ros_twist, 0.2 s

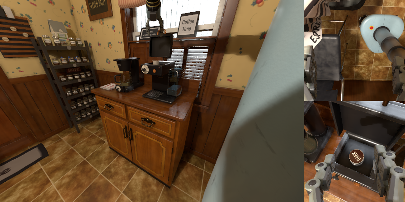R 481 -712 443, 31 -68 -67, -91 -42 0, 60. L 266 331 346, 0 0 -100, 0 -100 0, 104. Camera 120 -79 345, 46 -77 -44, -86 -52 0

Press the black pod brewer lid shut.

right_twist: {linear: {x: -0.001, y: 0.001, z: 0.002}, angular: {x: 0.01, y: -0.02, z: 0.00}}
right_gripper: {position: 0.060}
left_twist: {linear: {x: 0.000, y: 0.000, z: 0.000}, angular: {x: 0.00, y: 0.00, z: 0.00}}
left_gripper: {position: 0.104}
